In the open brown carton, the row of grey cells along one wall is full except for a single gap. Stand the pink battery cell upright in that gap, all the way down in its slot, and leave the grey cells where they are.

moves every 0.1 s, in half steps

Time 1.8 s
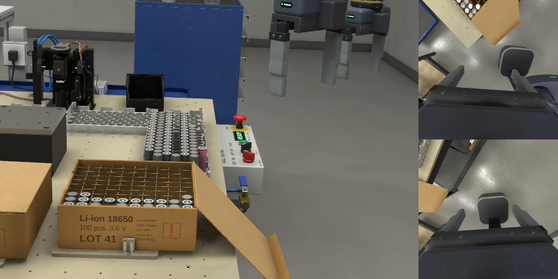C517 R579565576500600500569500573110e653479585 L536550476500600500569500573110e609468458

R503498500 L503498500500500500460
L501502509500498500460
L496506522501496502460
L489514540501492504500
L486522559501488504460
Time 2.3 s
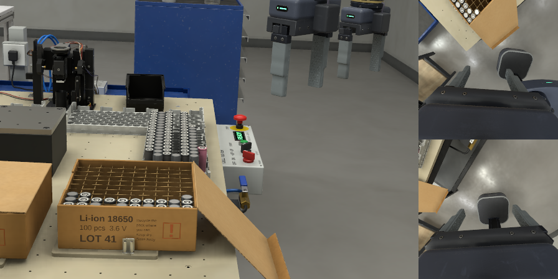C517 R579565576500600500569500573110e653479585 L534553483498600500565501576075e606468458

L481530580502482506460
L477534592503476508466
L477534595504472509500
L477536599504470509500
L479538601505468511500
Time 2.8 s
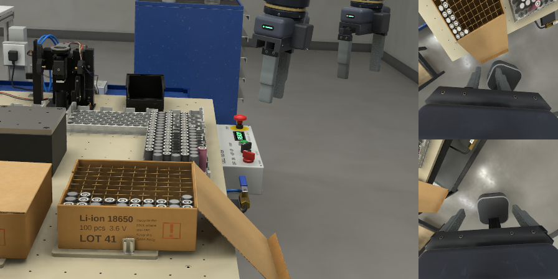C517 R579565576500600500569500573110e653479585 L527563508491600501545503589034e592470465

L479538601505466511500
L477536599505466511500
L473534597505466511500
L470536600505466511500
L470538602504468512500
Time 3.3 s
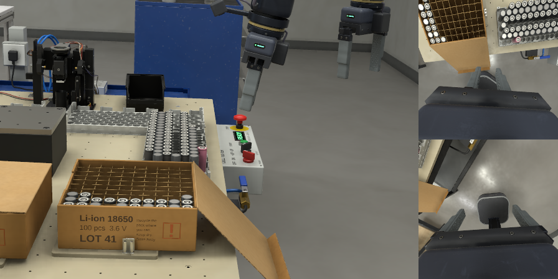C517 R579565576500600500569500573110e653479585 L520573535481598501514502599034e577476481

L471538597503474510500
L472536591503478508500
L473534583505482507500
L476534576503488505500
L481534560501494504500
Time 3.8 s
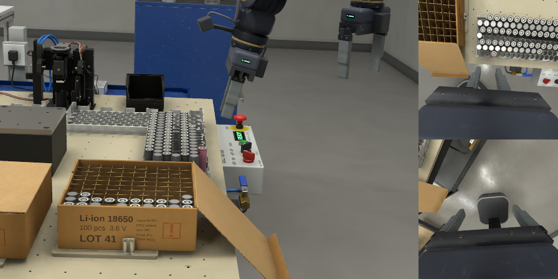C517 R579565577500600500569500573110e653479585 L512584559476597499498500600034e568486503

L485536545
L492530530
L496520515
L499508506
hold
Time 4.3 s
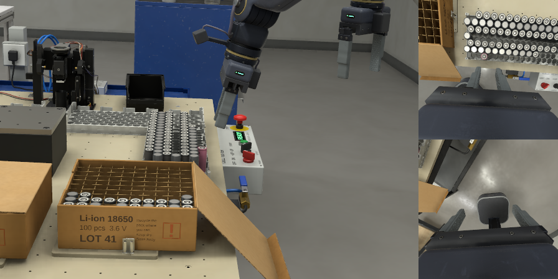C517 R579565576500600500569500573110e653479585 L510590565475597499497500600034e565492510

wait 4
L503498498
hold
hold
hold
L498506497
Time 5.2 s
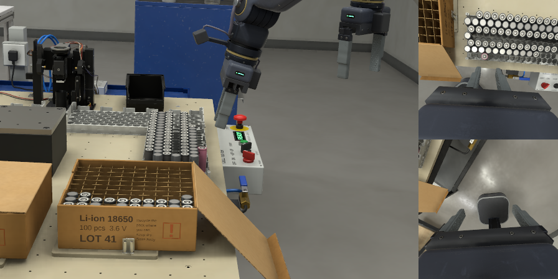C517 R579565576500600500569500573110e653479585 L510590564475597499497500600034e565492510

L493518493502498499500
L485532489
L481540487
L482542488499500498500
L484538492
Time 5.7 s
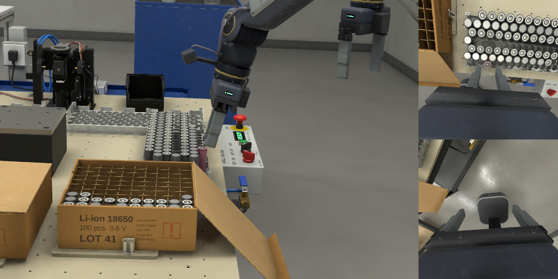C517 R579565576500600500569500573110e653479585 L506600562477597499497500600034e561497511

L489528495
L494518495
L499508498
hold
hold
L502498499501500502467
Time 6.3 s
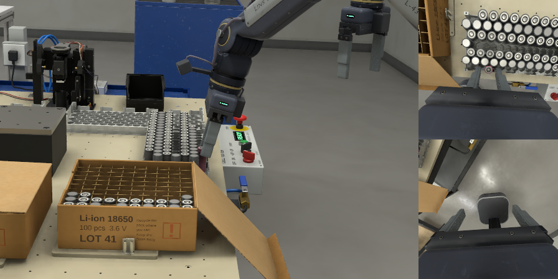C517 R579565576500600500569500573110e653479585 L504604561477597499497500600034e559500512

hold
L503498500500500500500
hold
L503498500
hold
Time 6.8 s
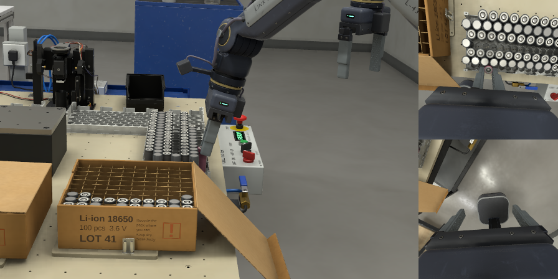C517 R579565576500600500569500573110e653479585 L504604561476597499497500600017e559500512

hold
hold
L502482499
L502466499
L502450499e506484484
L502440499
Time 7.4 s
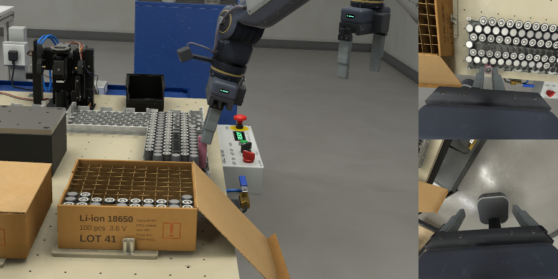C517 R579565576500600500569500573110e653479585 L504596561476597499497500600017e560497510

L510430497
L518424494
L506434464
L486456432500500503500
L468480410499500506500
